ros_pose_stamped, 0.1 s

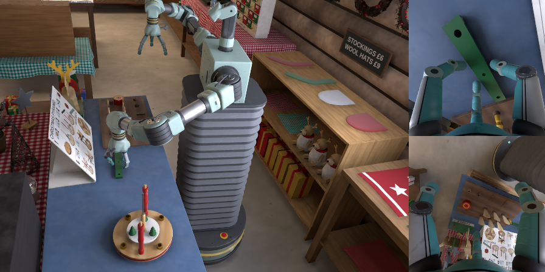R 335 -390 339, 0 0 -100, 0 100 0, 142, tips 0 -82 147, 71 41 147, -71 41 147. L 506 192 19, 0 0 -100, 100 8 0, 49, tips 0 36 146, 26 -15 145, -26 -15 145. Base. Camera 424 1395 1066, -20 -78 -59, -98 17 10
right_pose: {position: {x: 0.3346, y: -0.3904, z: 0.3388}, orientation: {x: 0.000, y: -1.000, z: -0.001, w: 0.001}}
right_gripper: {position: 0.1421}
right_thumb: {thumb_x: 0.0000, thumb_y: -0.0818, thumb_z: 0.1467}
right_index: {index_x: 0.0708, index_y: 0.0408, index_z: 0.1467}
right_middle: {middle_x: -0.0708, middle_y: 0.0408, middle_z: 0.1467}
left_pose: {position: {x: 0.5061, y: 0.1924, z: 0.0188}, orientation: {x: -0.678, y: -0.735, z: -0.001, w: 0.001}}
left_gripper: {position: 0.0485}
left_thumb: {thumb_x: 0.0000, thumb_y: 0.0362, thumb_z: 0.1457}
left_index: {index_x: 0.0262, index_y: -0.0151, index_z: 0.1453}
left_middle: {middle_x: -0.0261, middle_y: -0.0154, middle_z: 0.1451}
base: {forward: 0.0000, left: 0.0000, turn_left: 0.000}

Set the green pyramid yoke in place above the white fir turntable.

right_pose: {position: {x: 0.3343, y: -0.3906, z: 0.3388}, orientation: {x: 0.000, y: -1.000, z: -0.001, w: 0.001}}
right_index: {index_x: 0.0707, index_y: 0.0407, index_z: 0.1468}
right_middle: {middle_x: -0.0707, middle_y: 0.0407, middle_z: 0.1468}
left_pose: {position: {x: 0.5084, y: 0.1818, z: 0.0166}, orientation: {x: -0.682, y: -0.731, z: -0.002, w: 0.000}}
left_gripper: {position: 0.0561}
left_thumb: {thumb_x: 0.0000, thumb_y: 0.0364, thumb_z: 0.1461}
left_index: {index_x: 0.0312, index_y: -0.0180, index_z: 0.1463}
left_middle: {middle_x: -0.0314, middle_y: -0.0183, middle_z: 0.1461}
base: {forward: 0.0000, left: 0.0001, turn_left: 0.000}
